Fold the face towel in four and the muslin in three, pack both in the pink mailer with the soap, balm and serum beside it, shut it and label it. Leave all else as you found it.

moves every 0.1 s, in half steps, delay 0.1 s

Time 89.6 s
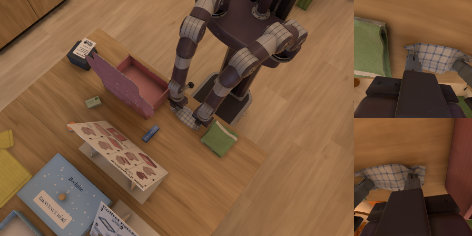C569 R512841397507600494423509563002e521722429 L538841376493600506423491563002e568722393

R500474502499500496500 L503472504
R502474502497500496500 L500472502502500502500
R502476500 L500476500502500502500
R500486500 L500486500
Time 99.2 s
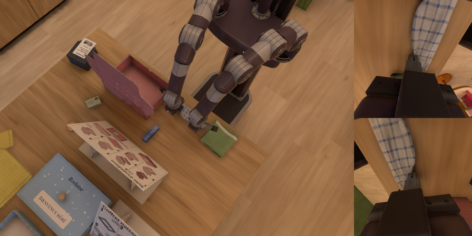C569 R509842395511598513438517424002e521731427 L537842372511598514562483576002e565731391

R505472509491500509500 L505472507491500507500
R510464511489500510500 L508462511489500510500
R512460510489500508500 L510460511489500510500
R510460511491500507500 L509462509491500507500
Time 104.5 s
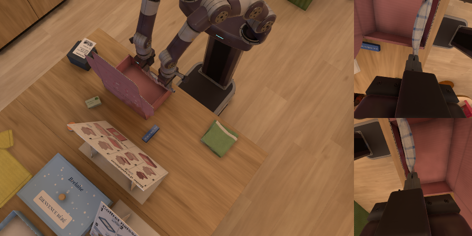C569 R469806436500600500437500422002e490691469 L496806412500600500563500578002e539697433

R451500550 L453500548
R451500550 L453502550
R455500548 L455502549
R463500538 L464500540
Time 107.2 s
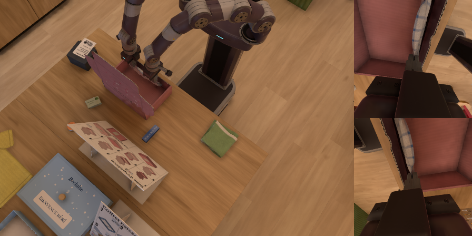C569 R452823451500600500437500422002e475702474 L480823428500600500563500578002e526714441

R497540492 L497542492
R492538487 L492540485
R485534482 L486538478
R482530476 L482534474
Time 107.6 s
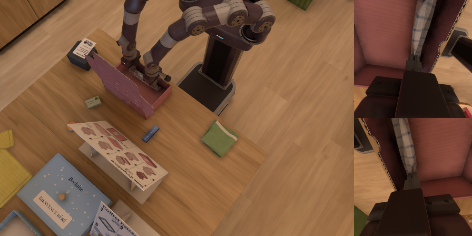C569 R451831450500600500437500422002e472711471 L479831427500600500563500578002e524723440

R482526476 L482528476
R485524480 L487524480
R490520485 L489518483
R493514491 L494514489
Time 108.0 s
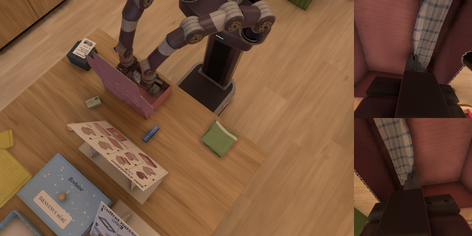C569 R446838445500600500437501422002e470719468 L474838422500600500563499578002e522733437

R497506496
L502502500
hold
R502498500
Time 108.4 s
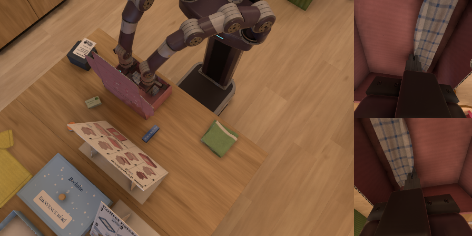C569 R445840444500600500437500422002e470721468 L473840420500600500563500578002e522736437

R502498498500500500515 L502498500500500500514
R497498496500500500508 L499498496500500500508
R495498495500500500513 L497500494500500500512
R495498493 L497498492
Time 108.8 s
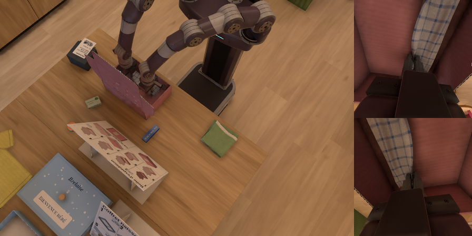C569 R445840443500600500437500422010e470722468 L473841420500600500563500578011e522736436

R497498492500500502509 L495496491500500500510
R497498492 L496498490
R495496491 L497498492
R497484494 L499484496
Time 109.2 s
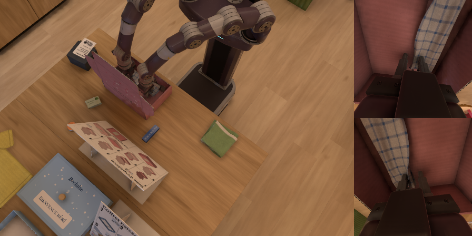C569 R443840441500600500437500422030e470723467 L472840418501600500563499578030e522739435

R502472498 L502472500
R504466501 L502466502
R502470502 L502470502
R502480500 L502480500
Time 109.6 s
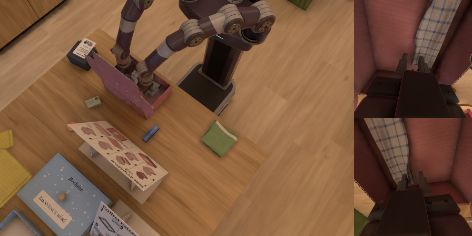C569 R443835441499600500437500422030e470719468 L471835417500600500563500578030e522735435

hold
R502498500
hold
R505498503 L504494501
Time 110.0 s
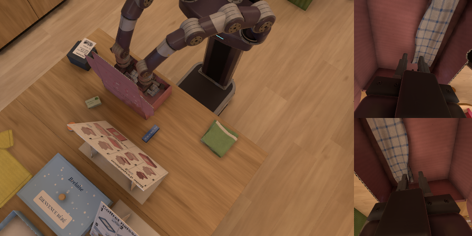C569 R443833441500600500437500422030e471717468 L471834417500600500563499578030e522733435

R511500508 L507476503
R518504513 L509454505
R518510511 L511444508
R511514506 L511444508
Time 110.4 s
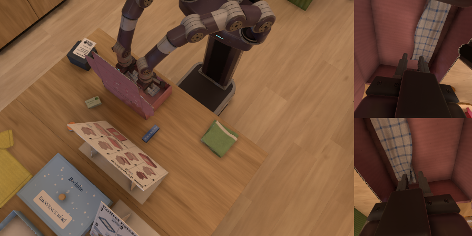C569 R445834442500600500437500422030e471717468 L472828418500600500563500578030e523728436

R509516503 L511444508500500500500
R506516497 L517446505500498500506
R496510488 L544452495500488500500
R487504482 L570462481500476500507
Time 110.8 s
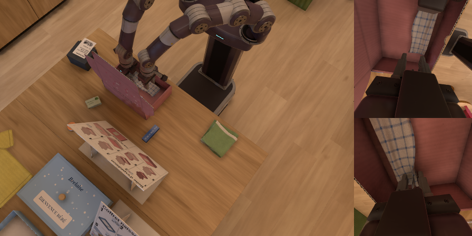C569 R446838442500600500437500422030e471720467 L475816419499600500562501579036e526716437

R487502482 L581472475502470498500
R489500483 L581478473502468498505
R494502489 L575486472500466498500
R497506494 L569492473500466498504
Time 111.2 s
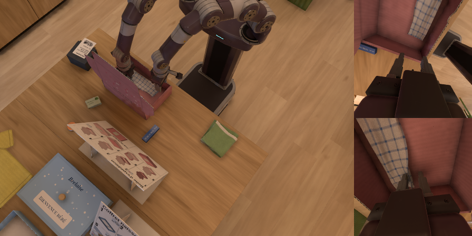C569 R443839438500600500437500422030e470723466 L491811414499600500543500590047e534703434

R498506498 L565494474500466498500
R498502498 L567494473500466500500
R500486498 L576496470500466500500
R504470499 L586498464500466498504
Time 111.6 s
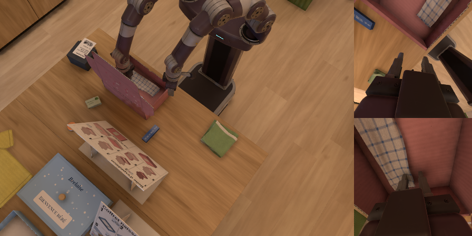C569 R442840438500600500437500422030e470725466 L505810408499600500519500598051e541697430

R504462499 L591498460500466498500
R504466499 L587498460500466498500
R502478500 L557500475500478498500
R502492502
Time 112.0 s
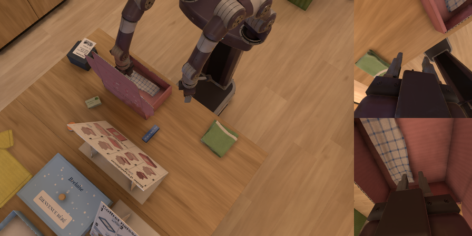C569 R442833437499600500437499422030e471719467 L523810400499600500494500600055e550693424

hold
hold
hold
hold
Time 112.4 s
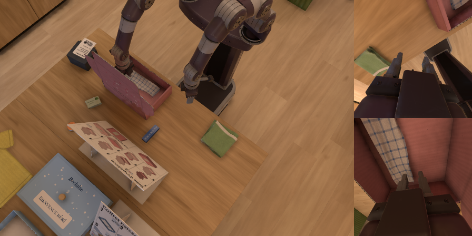C569 R442833438500600500437500422030e471719467 L523810400500600500493500600055e551693423

R502484502500504500504 L519498491500496500504
R503468504500510500510 L535500480500488500500
R505452505500516500500 L554502469500482502500
R505440507500520500508 L569504463500478500500
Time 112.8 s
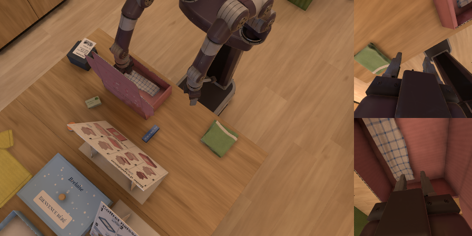C569 R442829438500600500433500426040e471716467 L528810397500600500488500599059e553692422

R504434512500524500500 L578506457500474500500
R502434516500526500506 L582508455500472500503
R501442520496528503500 L580508457500472498500
R498452525493530505506 L576510458498474498500
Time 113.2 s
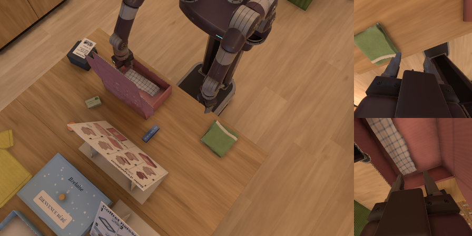C569 R443815440499600499421499439054e474705471 L544812388499600501469499595062e562692415

R489462534489530510500 L573512460498478498500
R480466542488530512506 L569514463498482498500
R475468550486530512500 L567516465500482498500
R472470555486532514506 L567516465500482498500
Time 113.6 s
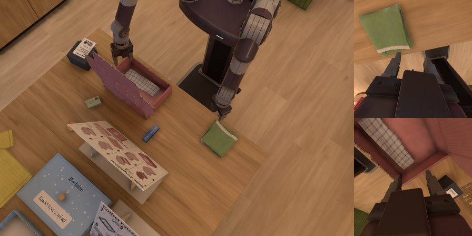C569 R440808447492599493411489456066e476695479 L558814380499600500456500590062e571694408

R471476559486532514500 L566516468498482498500
R469478559486530514505 L562518470498482500500
R470480557486530514500 L557516475500482500500
R473482551486532514505 L553514478500482498500
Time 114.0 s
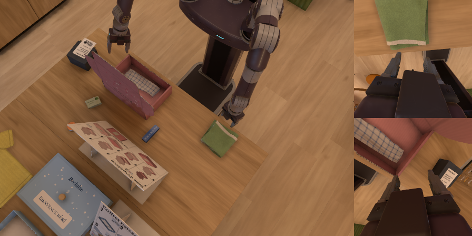C569 R433802460477596484405474483077e476688488 L573819372499600500442499582062e580698402

R476484542486530512500 L547512478498484498500
R478484538484528513503 L543512479498486498500
R481484535480528515500 L542510481500488498500
R483484533478526516503 L538508482500488500500
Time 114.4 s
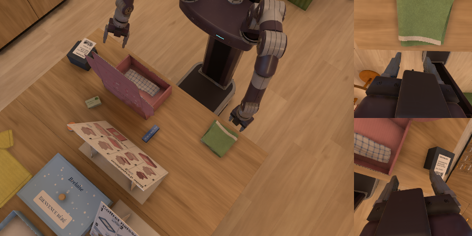C569 R428799468464591479407464508085e477685495 L583822367500600500433500575062e587701398

R487484530478526514500 L534508485498490500500
R488486526478526514503 L532508485498490498500
R488488524478526516500 L530508487500490498500
R489490522480524513500 L528508487500490500500
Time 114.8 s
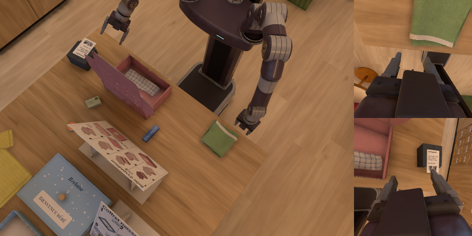C569 R425796474450582473415458532091e477684500 L590824364500600500428500569062e592704396

R491492518480524513500 L524508488500490500500
R492494513482522513504 L519504491500492500500
R496496511485516510500 L513502494498494500500
R497496507491510505500 L510502496
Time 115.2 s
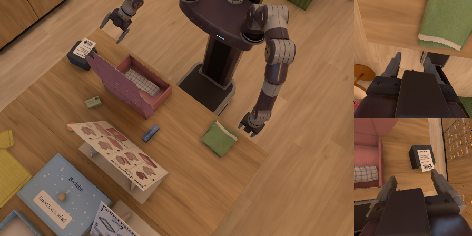C569 R423795477438573472426457552094e477686501 L595826361499600500423499564062e595707394

R499498506494506503500 L506500499500498498500
hold
hold
hold
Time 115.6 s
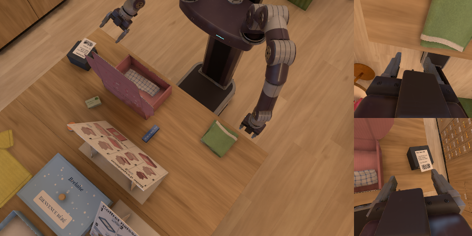C569 R423795478435571471429457556094e476687501 L596826361500600500422500563062e596707394

hold
hold
R500500502 L499498504
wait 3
B504498500
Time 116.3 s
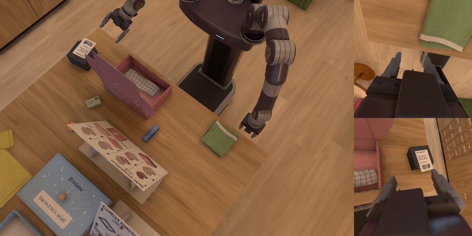C569 R423795478435571471429457556094e476687501 L595826361500600500422500563062e596707394

B516494500
B530489500
B542485499
B546483499
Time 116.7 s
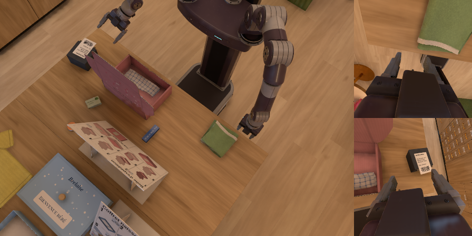C569 R418794475435570471429457556094e470687498 L591826358500600500422500563062e590707390

R493504497 B543484499
B532488500
L509496507 B516494500
hold
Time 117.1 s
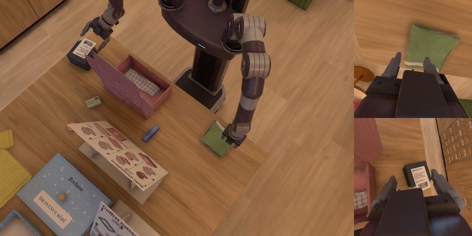C569 R399796464436571472429458556094e454687488 L572826347501600500423501563062e573707381

hold
hold
hold
hold
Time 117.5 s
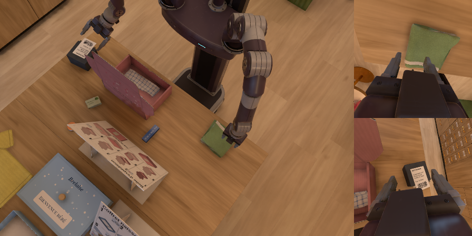C569 R401794465435570471429457556094e454687488 L573826348500600500423500563062e573707380

hold
hold
hold
hold
